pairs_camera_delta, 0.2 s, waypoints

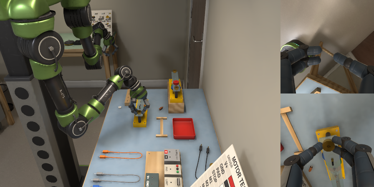R -3 96 1313, 5 86 52, -98 -5 18, 17, tips 0 -17 145, 12 18 146, -12 17 147. L -230 -297 1906, 5 86 51, 88 -28 38, 22, tips 0 20 130, 12 -19 130, -12 -19 131. Base. Camera 851, -5 -86 -51

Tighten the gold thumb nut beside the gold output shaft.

R: position x=+0 y=-2 z=-1 rotation rx=+1.0 ry=+15.6 rz=+9.4 grip=-14 thumb thumb_x=+0 thumb_y=+8 thumb_z=-3 index index_x=+0 index_y=-7 index_z=-2 middle middle_x=+0 middle_y=-6 middle_z=-2 | L: position x=+0 y=+0 z=+0 grip=+1 thumb thumb_x=+0 thumb_y=+0 thumb_z=+0 index index_x=+0 index_y=+0 index_z=+0 middle middle_x=+0 middle_y=+0 middle_z=+0 | base forward=+0 left=+0 turn_left=+0.0
